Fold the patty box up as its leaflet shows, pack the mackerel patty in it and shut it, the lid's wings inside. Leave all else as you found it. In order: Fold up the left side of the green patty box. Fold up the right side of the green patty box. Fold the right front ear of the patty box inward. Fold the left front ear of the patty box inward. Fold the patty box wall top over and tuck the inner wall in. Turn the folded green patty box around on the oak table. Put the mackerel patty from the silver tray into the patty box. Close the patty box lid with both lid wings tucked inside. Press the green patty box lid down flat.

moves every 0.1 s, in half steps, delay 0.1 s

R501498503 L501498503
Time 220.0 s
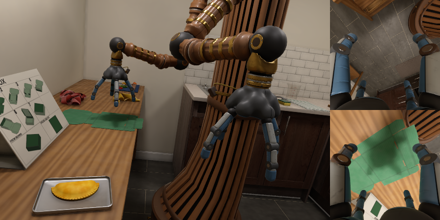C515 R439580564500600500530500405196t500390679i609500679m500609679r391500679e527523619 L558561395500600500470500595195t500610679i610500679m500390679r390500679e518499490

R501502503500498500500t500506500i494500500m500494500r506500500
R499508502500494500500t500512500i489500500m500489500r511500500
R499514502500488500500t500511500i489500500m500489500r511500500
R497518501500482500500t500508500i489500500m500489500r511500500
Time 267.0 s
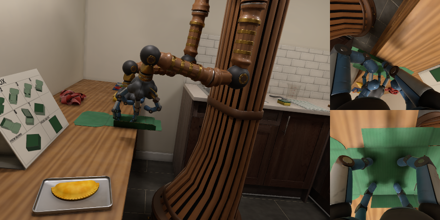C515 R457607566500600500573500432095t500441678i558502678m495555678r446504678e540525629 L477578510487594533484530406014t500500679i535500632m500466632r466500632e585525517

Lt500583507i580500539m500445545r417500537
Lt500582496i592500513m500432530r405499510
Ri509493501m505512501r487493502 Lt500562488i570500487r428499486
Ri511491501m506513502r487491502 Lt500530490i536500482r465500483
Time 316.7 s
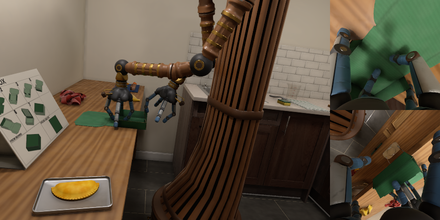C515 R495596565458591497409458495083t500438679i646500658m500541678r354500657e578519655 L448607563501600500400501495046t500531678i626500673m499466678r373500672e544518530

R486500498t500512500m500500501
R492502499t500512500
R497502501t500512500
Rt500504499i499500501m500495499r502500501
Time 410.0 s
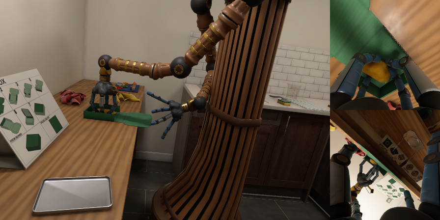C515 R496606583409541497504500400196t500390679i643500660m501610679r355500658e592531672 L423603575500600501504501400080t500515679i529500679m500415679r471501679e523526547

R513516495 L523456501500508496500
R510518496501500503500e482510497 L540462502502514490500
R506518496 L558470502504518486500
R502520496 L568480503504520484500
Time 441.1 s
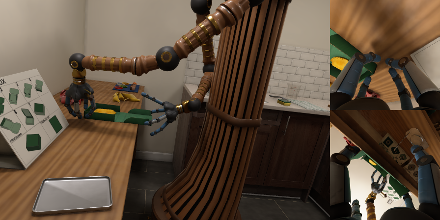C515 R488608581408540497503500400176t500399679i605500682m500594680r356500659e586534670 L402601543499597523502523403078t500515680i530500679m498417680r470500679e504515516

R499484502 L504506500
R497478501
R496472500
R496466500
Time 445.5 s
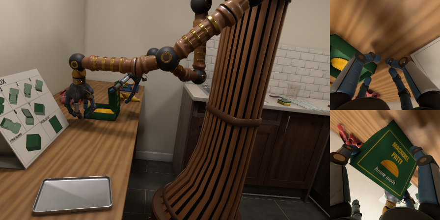C515 R437568580431572499502500400186t500394677i601500683m499599677r356500659e563546646 L402601543499597523502523403079t500515680i530500679m498416680r470500679e505515516

Rt500499499i497500500m500494501
Rt500498499i496500500m502491503
Rt500498499i496500500m503493503
Ri495500500m504495503
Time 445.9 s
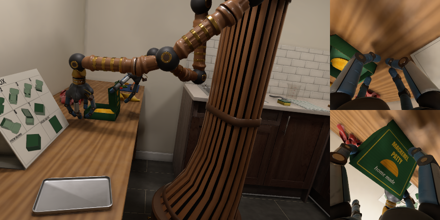C515 R437568580431572499502500400185t500392676i596500683m500596678r356500659e563546646 L402601543499597523502523403079t500515680i530500679m498416680r470500679e505515516

Rt500499499i495500500m503494503
Ri495500500m501494502
Ri495500500m499493501
Ri495500500m497496500
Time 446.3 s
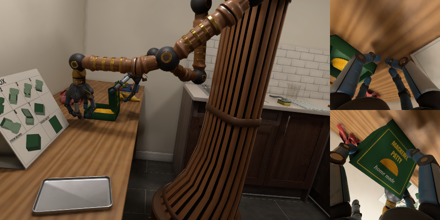C515 R437568580431572498502500400184t500391675i590500683m502594680r356500659e563546646 L402601543499597523502523403079t500515680i530500679m498416680r470500679e505515516

Ri495500500m495499499
Ri495500500m495502498
Ri496500500m496504497
Ri496500499m499504498
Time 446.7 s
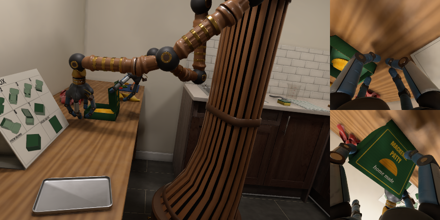C515 R437568580431572499502500400184t500391675i584500683m497594679r356500659e563546646 L402601543499597523502523403079t500515680i530500679m498416680r470500679e505515516

Rt500509503i505500497m502503499
Rt500511503m505500501
Rt500513504i508500498m504498502
Rt500514504i506500499m504495503
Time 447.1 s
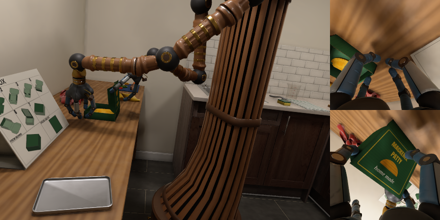C515 R437568581431572499502500400182t500398677i588500680m501599678r356500659e563546646 L402601543499597523502523403079t500515680i530500679m498416680r470500679e505515516

Rt500515504m502493503
Rm501490503
Rt500508501m499488502
Rt500503500m498489502
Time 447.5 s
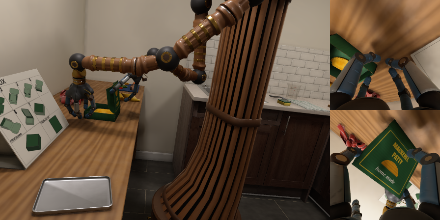C515 R437568581431572499502500400176t500404680i592500679m501599679r356500659e563546646 L402601543499597523502523403079t500515680i530500679m498416680r470500679e505515516

R501500498t500499499m497490502
hold
R502498501498500499500t500503500m500497500
R502498501t500503500m501499499
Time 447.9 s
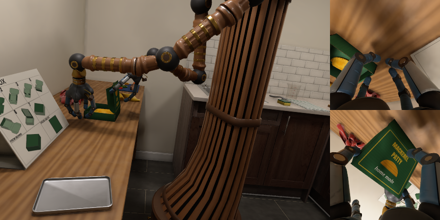C515 R437568580431572499502500400177t500400678i592500679m500596680r356500659e563546646 L402601543499597523502523403079t500515680i530500679m498416680r470500679e505515516

Rm501501498
Rt500503500m500499499
Rt500504500m499496500
Rt500505500m498492501
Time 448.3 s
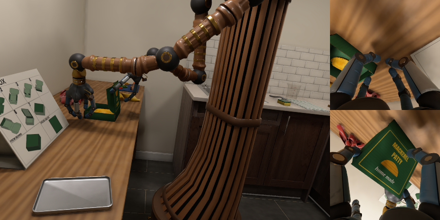C515 R437568580431572498502500400179t500401678i592500679m501599678r356500659e563546646 L402601543499597523502523403079t500515680i530500679m498416680r470500679e505515516

Rt500502502i512500498m499495502r498500498
Rt500502503i552500480m500488503r501500500
Rt500508504i543500486m500481503r505500504
Rt500513503i519500493m500476502r508500506
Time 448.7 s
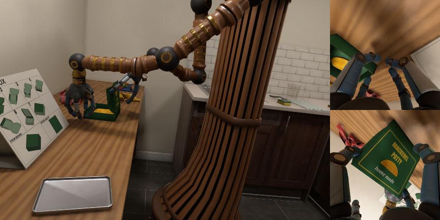C515 R437568580431572498502500400177t500399679i633500667m501596679r357500660e563546646 L402601543499597523502523403079t500515680i530500679m498416680r470500679e505515516

Ri492500505m500479502r508500506
Rt500513502i492500505r508500506
Ri492500505r508500505
Ri492500504r508500505
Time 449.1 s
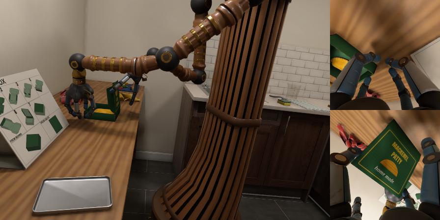C515 R437568580431572499502500400172t500402680i627500672m500593679r367500667e563546646 L402601543499597523501523403079t500515680i530500679m498416680r470500679e505515516

Rr508500505
R498500499i495500503r508500505
R494502500499500497500t500511502i495500502r508500504
R489502500499500493500r509500504
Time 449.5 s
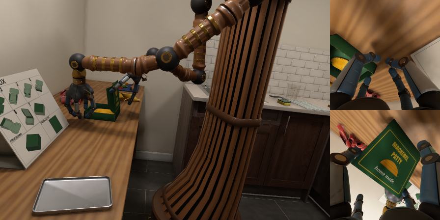C515 R437568580431572499502500400172t500402680i620500676m500593679r376500673e562546646 L402601543499597523502523403079t500515680i530500679m498416680r470500679e505515516

R483504499499498491500r507500504
R478506501500500489500
R476506501499500487500
R474508500499500487500
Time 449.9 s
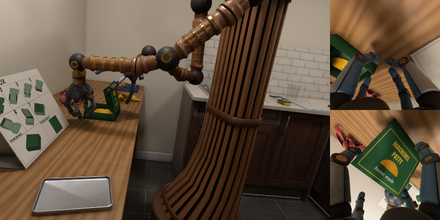C515 R432569580438578499502500400172t500402680i615500677m500593679r383500677e555547640 L402601543499597523502523403079t500515680i530500679m498416680r470500679e505515516

R471510501500500485500
R473510502500500485500
R476512501500500485500
R482510501499500487500
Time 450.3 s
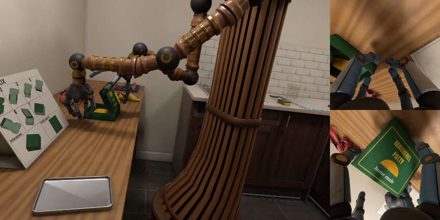C515 R427572580446584499502500400172t500402680i615500677m500593679r384500677e548547636 L402601543499597523501523403079t500515680i530500679m498416680r470500679e505515516

R487506501498500488500
R493502501499500493500m502481502r501500500
hold
hold
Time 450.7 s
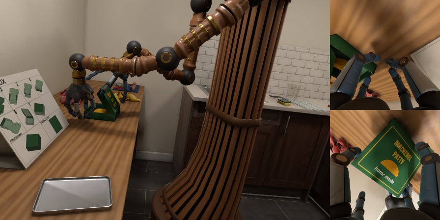C515 R424573580452588499502500400172t500402680i615500677m501593679r385500677e542547632 L402601543499597523501523403079t500515680i530500679m498416680r470500679e505515516

hold
R500502500499498497500
R496506498499498493500
R494508500499500491500
R494508500499500491500
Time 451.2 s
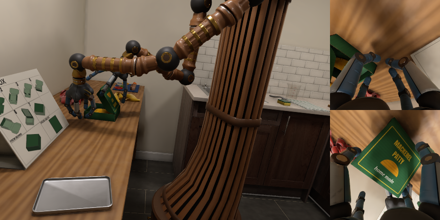C515 R424573580454589499502500400172t500402680i615500677m501593679r385500677e540547631 L402601543499597523502523403079t500515680i530500679m498416680r470500679e505515516

R493506501499500491500
R493506501499500491500
R493506501499498493500
R493508501499498493500
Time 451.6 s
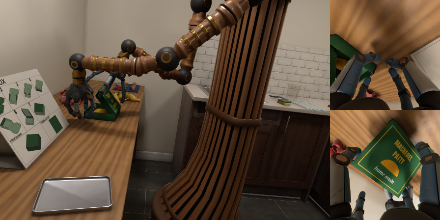C515 R422575580461592499502500400171t500402680i615500677m501593679r385500677e535547627 L402601543499597523501523403079t500515680i530500679m498416680r470500679e505515516

R503498499500500500500 L502498501500500500500
R504496500m499481502
R504498500500500500500
hold
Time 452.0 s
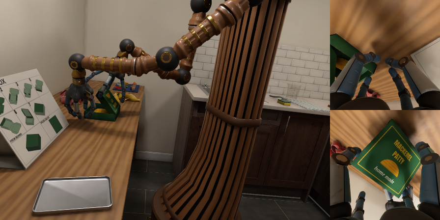C515 R422575580462593499502500400170t500402680i615500677m501592679r385500677e535547627 L402601543499597524501524403077t500515680i530500679m498418680r470500679e505515516

hold
hold
R496504500500500496500 L504500500
R489510500499500493500 L503502499
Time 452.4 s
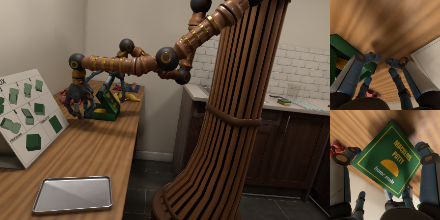C515 R422575580463593499502500400170t500402680i615500677m501591679r385500677e535546627 L402601543499597524501524403077t500515680i530500679m497418680r470500679e505515516

R487510499499502491500
R487510499500502489500
R489508500500500489500
R491508501500500489500
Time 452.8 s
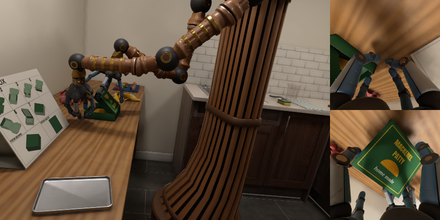C515 R419578580470595499502500400170t500402680i615500677m501591679r385500677e529546624 L402601543499597524501524403078t500515680i530500679m498417680r470500679e505515515

R492508499500502489500
R492510499499502491500
R492510499499500491500
R491510501500500489500
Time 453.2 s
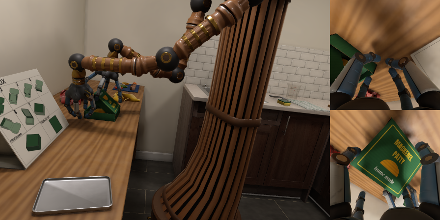C515 R417581580479598500502500400170t500402680i615500677m501591680r385500677e522544621 L402601543499597524501524403078t500515680i530500679m498417680r470500679e505515515

R491510501500500489500
R494510500499500491500
R497506501
L504500500
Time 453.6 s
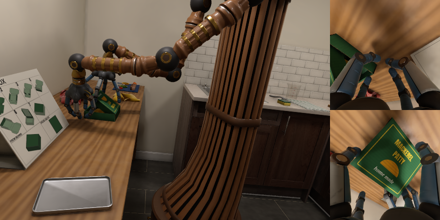C515 R415583580485599500502500400170t500402680i615500677m500591679r385500677e518543619 L402601543499597524501524403078t500515680i530500679m498417680r470500679e505515515

R502498501
hold
hold
L504496500
L505490498
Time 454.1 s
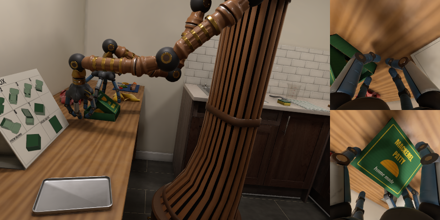C515 R415583580485599500502500400170t500402680i615500677m501591679r385500677e518543619 L402601543499597524502524403078t500515680i530500679m497417680r470500679e505515515

L503480493
L504472486
L512462470496500500500
L519452456494500500500
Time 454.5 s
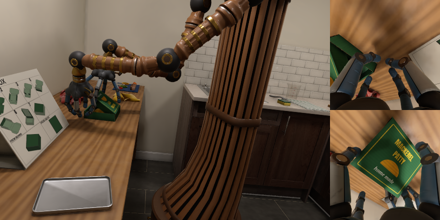C515 R415583580485599500502500400170t500402680i615500677m501591680r385500677e518543619 L402598541499597523502523403076t500515680i530500679m497419680r470500679e506517514

R500502500499500497500 L522452442492500499500
R498506499500500496500 L524454438492500499500
R496510500500500494500 L528458438492500499500
R496512500499500493500 L529456441490500498500
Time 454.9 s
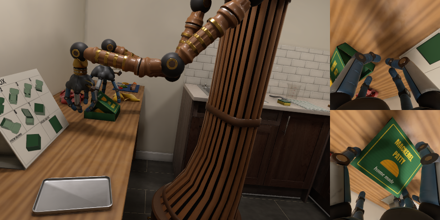C515 R414584580487599500502500400170t500402680i615500677m501591680r385500677e517542619 L406588530499598518502518402076t500515680i530500679m497419680r470500679e512521509

R494514500499500493500 L534458445490500498500
R494516500499500491500 L535458447492500499500
R494516500499500491500 L540460447492500499500
R496518500499500493500 L543462449492500499500
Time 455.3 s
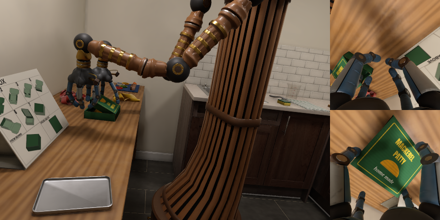C515 R413587580493600500502500400170t500402680i615500677m501591680r385500677e513541617 L413578517498599511502511401076t500515680i530500679m497419680r470500679e517525505

R496518500500500496500 L549464451491500496500
R496520500500500496500 L552464454491500496500
R497518501500500496500 L552466459492500499500
R497516501499500497500 L551468461492500499500e525510478
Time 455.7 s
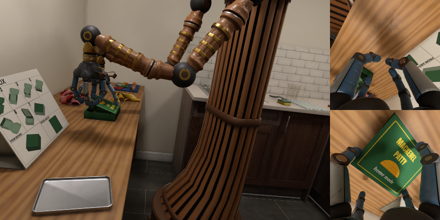C515 R411592580498600500502500400170t500402680i615500677m500591680r385500677e509539616 L423570506499600505502505400076t500515680i530500679m497419680r470500679e524529502

R497512501498500499500m501482501 L540474467e516500452
R499508502498500499500 L528482479496500498500e508488434
R502506501 L522488483497500497500e504484432
R502504501 L518492488e501486451
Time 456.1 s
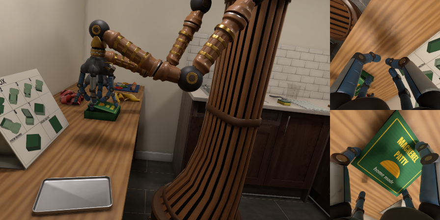C515 R411595580501600500502500400170t500402680i615500677m501591679r385500677e508539615 L432565499498600500502500400076t500515680i530500679m497419680r470500679e531530490

hold
hold
hold
hold
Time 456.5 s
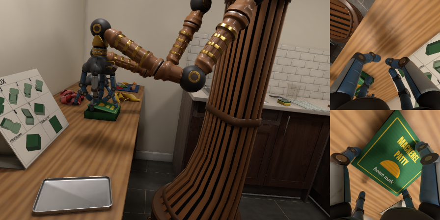C515 R411595580501600500502500400170t500402680i615500677m501591679r385500677e508539615 L434564498500600500502500400076t500515680i530500679m497419680r470500679e531529487

hold
L502500501
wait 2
L503498503
hold
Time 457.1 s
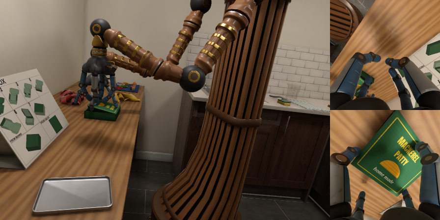C515 R411595580501600500502500400170t500402680i615500677m501591679r385500677e508539615 L434564498500600500502500400076t500515680i530500679m497419680r470500679e531529487

hold
R500502500
R497502501
R497502501
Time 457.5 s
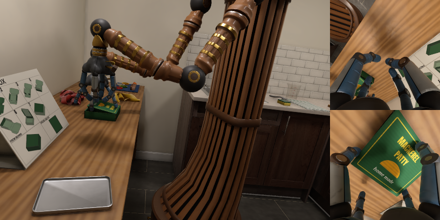C515 R410596580501600500502500400170t500402680i615500677m501590679r385500677e508539615 L434564498500600500502500400076t500515680i530500679m497419680r470500679e531529487

R500502500
hold
R502500501
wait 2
Rt500508501m499487501 L508498486
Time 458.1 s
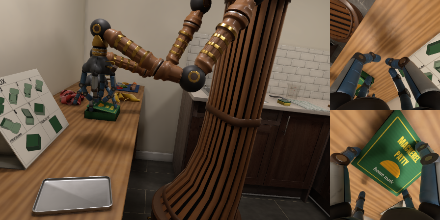C515 R410596580501600500502500400170t500402680i615500677m501590679r385500677e507539615 L434564498500600500502500400076t500515680i530500679m497419680r470500679e531529487

Rt500503501m500496501 L515496469500498500500e508496475
Rt500499500m500501500 L523496451500494500500e517494459
Rm500501500 L528496438500492500500e523494455
Rt500499500m500501500 L530496433500492500500e524494458
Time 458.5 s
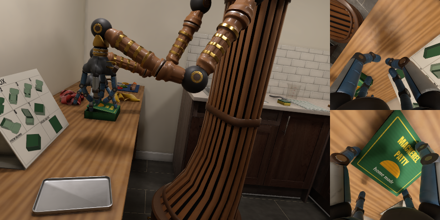C515 R410596580501600500502500400174t500400680i615500677m501593679r385500677e507539615 L437564490500600500505500400076t500515680i530500679m497419680r470500679e536529481

Rt500498500m500501500 L530494434500492500500e523494460
R502494501t500495500i506500497m500507500r494500497 L529494436500492500500e523492460
R501490503t500494500i518500491m499517500r483500491 L530494434500492500500e523492460
R499488502t500495500i520500488m499514500r483500491 L531494431500492500500
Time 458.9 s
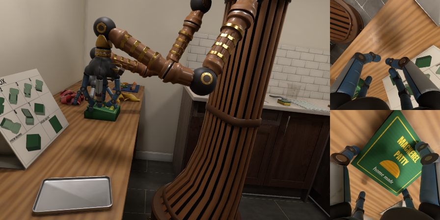C515 R410596579501600500502500400179t500397680i616500676m501595679r384500677e508539615 L442563477499600500510500401076t500515680i530500679m497419680r470500679e541529475

R499486502t500497500i519500488r484500490 L531494431498492499500e521494472
R499482502i514500490r485500489 L530496433499492497500
R497484501i509500493r487500490 L530496434501492498500
R497484501t500499500i504500496 L530496434500492500500
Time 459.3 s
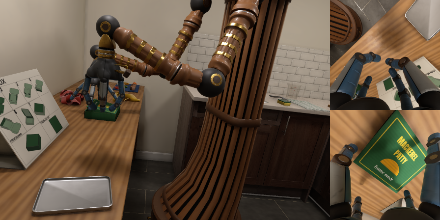C515 R410592580500600500502500400196t500391679i643500661m500610679r361500663e507538615 L450562460500600500517500401076t500515680i530500679m497419680r470500679e548528468

R498484504i503500497 L529496436498494499500e519492475
R500486504t500499499i505500496 L524496449498494499500
R501490503i505500496r499500499 L519496465
L511498483500498500500
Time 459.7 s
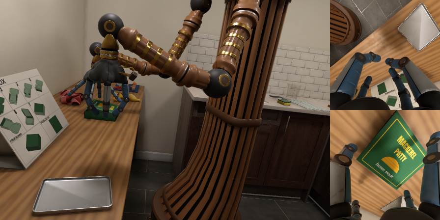C515 R409590580500600500502500400196t500390679i643500661m500610679r355500658e506538615 L455562448500600500522500402076t500515680i530500679m497419680r470500679e552528465

hold
L500498504
hold
hold
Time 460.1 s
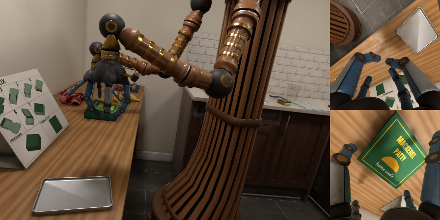C515 R409589580501600500502500400196t500390679i645500659m500610679r354500658e506538615 L456562446500600500523500403076t500515680i530500679m497419680r470500679e552528464

hold
R501498503 L501496503
hold
hold
hold
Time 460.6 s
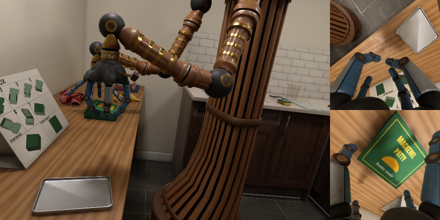C515 R409589580500600500502500400196t500390679i645500659m500610679r354500658e506538615 L456562446500600500523500403076t500515680i530500679m497419680r470500679e552527464

R501498503t500506500m500495499 L519496497500496500500t500527501i579500501m503526498r421500501e513496484
Rt500512500m500489499 L540494487500492500500t500545501i608500485m503520498r392500485e533494473
R499498502t500512500m500489499 L561490474500488500500t500540499m502509498e554492464
R499498502t500509500m500489500 L574488468500484500500t500529498m501491500r454500478e567488459
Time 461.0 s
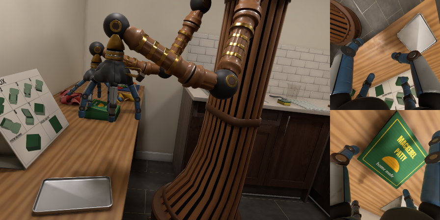C515 R408589580501600500502500400179t500401679i645500659m500599679r354500658e505538615 L463561443499600500528500404096t500554681i625500673m500438679r375500673e560527460

R499498502t500506500m500487500 L581488467500482500500t500523498i516500489m500485500r484500489e571488460
R497498501t500505500m500487500 L582490469503482499500t500522499i512500491m500482500r489500491e571490469
R497498503t500505500m500488500 L582494469503482499500t500520500m500482500e568492477
R497498503t500507500m500488500 L581494467501482498500t500518500m500482500e568492483
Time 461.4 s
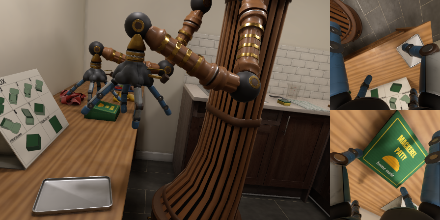C515 R408589579501600500502500400159t500408679i645500659m500586679r354500658e505537614 L478559436499600499539500408138t500579679i644500660m500421679r358500661e573526455

R498498504t500508500m500487500 L582494465501482498500t500513500m500482500e566492487
R498498504t500508500m500488500 L580492464501484498500t500515500m500482500e563492490
R499500502t500508500m500488500 L582494465501484498500t500516500m500483500e561492493
R497498501t500508500m500488500 L582494465501482498500e568482487
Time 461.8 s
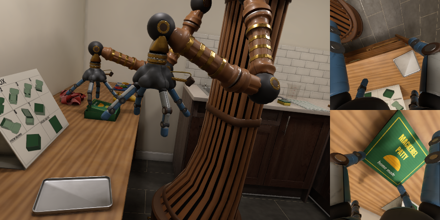C515 R407589580501600500502500400132t500419679i645500659m500570679r354500658e504537614 L498558427499600499552500415189t500603679i645500658m500394679r355500658e593525453

Rt500509500m500495500 L580492464501482498500t500506499m500496499e578464470
R498498504t500509500m500495500 L580492464503482499500t500503500e587446458
Rt500509500m500496500 L582496465503482499500t500501500e592434456
R498498504t500512500 L579498466501484498500e589430459
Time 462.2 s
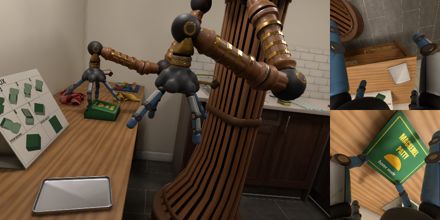C515 R406589580501600500502500400113t500430679i645500659m500562679r354500658e503536614 L516558419499600499564500423195t500610679i645500658m500391679r355500658e613515447

Rt500501500i501500499 L558496475500488500500e563446470
R498500504t500505499i499500500m500490499r503500503 L534494486502494501500e541448469
Rt500504500i501500499m500499500r499500500 L521494491502496501500e538420451
Rt500505499m500496499r501500501 L521494491500494500500e538398440
